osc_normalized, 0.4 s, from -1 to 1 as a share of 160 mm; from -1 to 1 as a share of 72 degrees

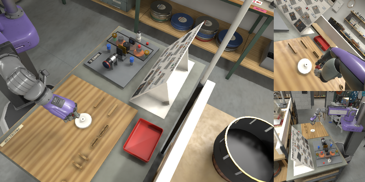R 611 152 112, 0 1 -100, 76 65 0, 8, tips 16 37 122, 24 61 123, 6 60 122, -8 29 67, -17 31 59. Base. Camera 1033 111 842, -42 37 -83, 59 80 6

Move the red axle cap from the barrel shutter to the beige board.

[0.081, -0.252, -0.334, 0.001, -0.005, -0.005, 0.89, 0.000, 0.000, 0.000, 0.001, -0.006, 0.001, 0.000, -0.003, 0.006, 0.003, 0.004, 0.027, 0.000, 0.001, 0.023, 0.000, 0.000, 0.000]
